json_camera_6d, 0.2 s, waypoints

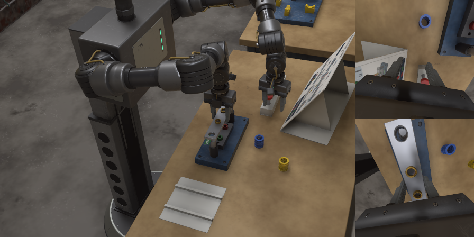R 162 -7 1726, 9 75 66, 91 20 -35, 44. L 372 -52 1776, 10 74 66, -83 -30 46, 60. Base. Camera 1304, -10 -74 -66
{"right": {"position": [0.162, -0.007, 1.726], "rotation": [0.397, -0.635, 0.663, 0.913, 0.201, -0.354], "gripper": 0.044}, "left": {"position": [0.372, -0.052, 1.776], "rotation": [-0.542, 0.597, -0.591, -0.835, -0.301, 0.461], "gripper": 0.060}, "base": [0.000, 0.000, 0.000]}

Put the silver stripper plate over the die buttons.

{"right": {"position": [0.167, -0.005, 1.745], "rotation": [0.395, -0.639, 0.660, 0.914, 0.199, -0.355], "gripper": 0.034}, "left": {"position": [0.371, -0.051, 1.775], "rotation": [-0.542, 0.598, -0.590, -0.834, -0.300, 0.462], "gripper": 0.060}, "base": [0.000, 0.000, 0.000]}
